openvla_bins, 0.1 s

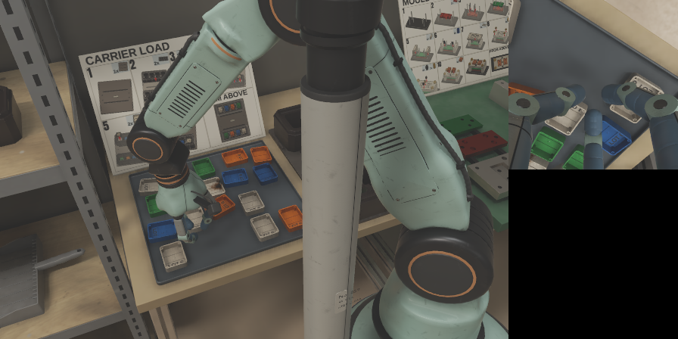R -119 117 877, 16 70 70, -92 37 -15, 19, tips 0 -17 147, 15 9 146, -15 9 147. Base. Camera 744, -2 -75 -67

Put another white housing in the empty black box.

120 134 129 128 129 128 34 128 128 128 128 128 128 128 128 128 128 128 128
